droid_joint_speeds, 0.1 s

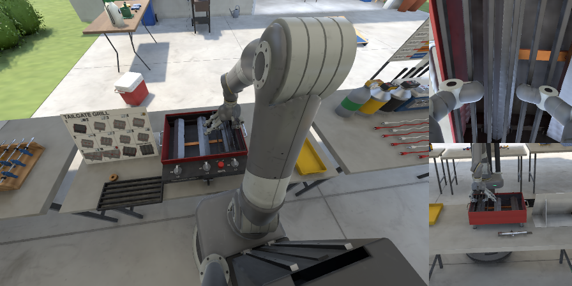R joints 14 13 6 119 -17 57 -105, 499 -69 165, 0 0 -100, 13 99 0, 39, tips 0 -33 158, 30 124 157, 0 30 160, -30 125 157. Torso joints 655. Base. Head -15 55. Camera 10 138 774, 55 -15 -82, -26 -97 0

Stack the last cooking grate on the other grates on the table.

[0.00, 0.02, 0.00, 0.04, 0.02, -0.07, 0.02, 0.75, 0.000, 0.000, 0.000, 0.000, 0.000, 0.000, 0.000, -0.004, 0.010, 0.000, 0.000, 0.000, 0.000, 0.000, 0.000, 0.00, 0.00, 0.00]
